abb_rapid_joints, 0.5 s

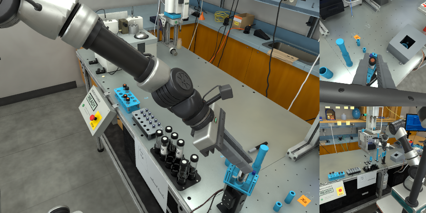R joints -24 35 -36 102 138 -17 83, 658 -172 211, 52 -52 -68, -72 -69 -2, 18. Torso joints 280. Camera 272 -387 667, 42 69 -60, 86 -50 2
MoveAbsJ [-23.8,35.2,-36.3,101.6,138.3,-16.6,83.0], vmax, fine, tool0;
g_MoveTo 18.3;
Set_torso [279.5];

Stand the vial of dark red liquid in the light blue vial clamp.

MoveAbsJ [-24.7,36.8,-37.4,102.0,137.9,-15.1,84.7], vmax, fine, tool0;
g_MoveTo 9.9;
